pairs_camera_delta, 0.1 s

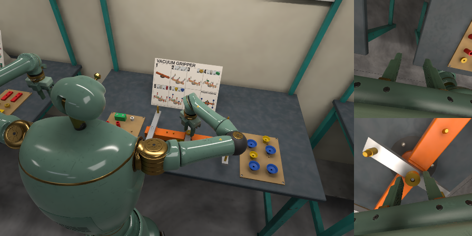R 63 71 1186, -2 69 72, 61 58 -54, 40. L -662 -105 1152, -3 69 72, 98 15 -11, 45. Base. Camera 1019, 3 -69 -72

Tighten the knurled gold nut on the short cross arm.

R: position x=+0 y=-1 z=-1 rotation rx=+0.7 ry=-19.2 rz=-20.1 | L: position x=+0 y=+0 z=+0 | base forward=+0 left=+0 turn_left=+0.0
